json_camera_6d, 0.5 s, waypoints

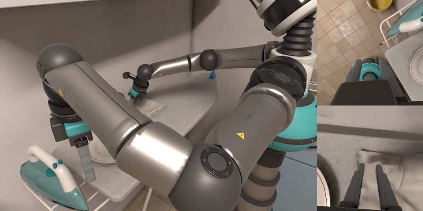R -133 11 1021, -35 65 68, 59 -42 70, 24. L -151 135 450, 2 87 50, -47 -43 77, 36. Camera 1435, -3 -87 -50
{"right": {"position": [-0.133, 0.011, 1.021], "rotation": [-0.733, -0.639, 0.234, 0.586, -0.417, 0.695], "gripper": 0.024}, "left": {"position": [-0.151, 0.135, 0.450], "rotation": [-0.884, 0.247, -0.398, -0.468, -0.432, 0.771], "gripper": 0.036}}

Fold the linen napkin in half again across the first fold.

{"right": {"position": [-0.119, 0.015, 0.957], "rotation": [-0.733, -0.639, 0.234, 0.586, -0.417, 0.695], "gripper": 0.024}, "left": {"position": [-0.151, 0.135, 0.450], "rotation": [-0.884, 0.244, -0.400, -0.468, -0.436, 0.768], "gripper": 0.036}}
